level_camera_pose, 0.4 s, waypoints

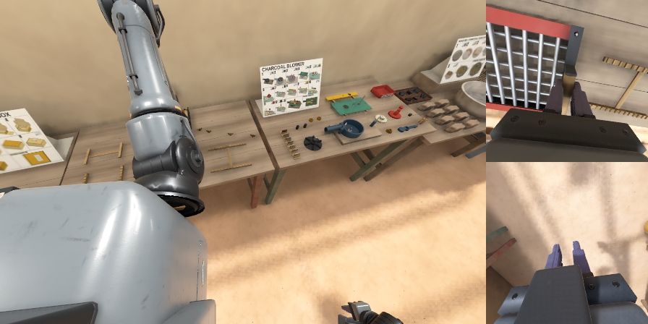R 404 835 -164, 0 100 0, 9 -1 -100, 24. L -278 685 501, -1 100 0, 96 1 27, 19. Base. Head 85 58. Camera 1606, 0 85 53, 100 0 0
R601709209500600500509499400024 L431671375499600500596501527019 B500500500 E500500

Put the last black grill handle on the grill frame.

L431672375499600500596501527000
